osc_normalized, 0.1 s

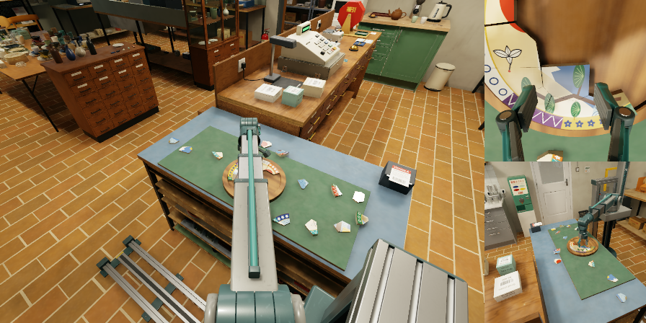R 430 -534 865, 0 0 -100, -12 99 0, 65. Base. Camera 4 103 1601, 43 -60 -68, -81 -59 0

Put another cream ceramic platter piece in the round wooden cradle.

[0.099, -0.007, 0.004, 0.010, 0.007, -0.046, -0.46, 0.000, 0.000, 0.000]
